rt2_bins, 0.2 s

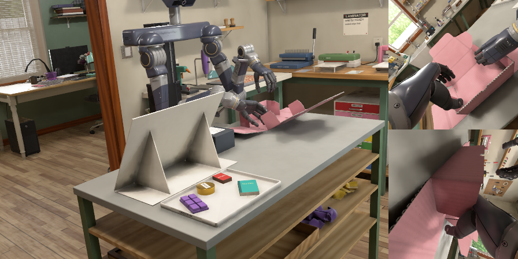R 539 10 884, 78 0 -63, -2 100 -2, 43, tips 14 17 124, 21 75 125, 4 76 125, -12 76 121, -28 78 109. L 440 182 998, 14 -3 -99, -97 18 -14, 58, tips 15 -10 124, 21 -83 125, 4 -83 125, -13 -84 122, -27 -84 109. Base. Camera 1661 -1440 1385, -71 65 -27, 69 71 -9

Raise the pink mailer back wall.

0 124 129 124 124 139 126 108 129 123 128 128 131 128 128 131 128 128 131 128 128 131 128 127 169 130 124 103 114 124 128 123 128 128 133 128 128 131 128 128 129 128 128 131 128 128 128 128
